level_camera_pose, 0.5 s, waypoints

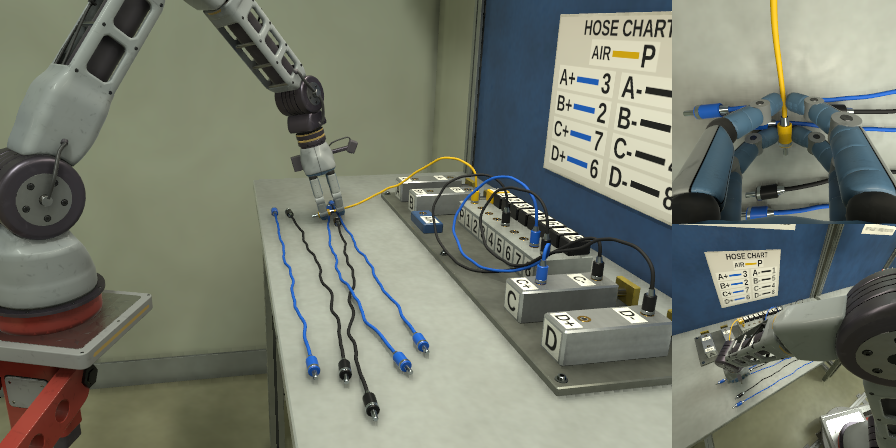R -10 382 1251, 26 97 4, 11 1 -99, 1, tips 19 -8 148, 18 9 148, -18 13 146, -18 -12 146. Base. Camera 402, 0 32 95, 100 0 0
R498596563526597504511501401001t500500500i500500500m500500500r500500500 B500500500

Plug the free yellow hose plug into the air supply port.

R498592563526596503512500401000t500509496i500488495m500494498r500506498
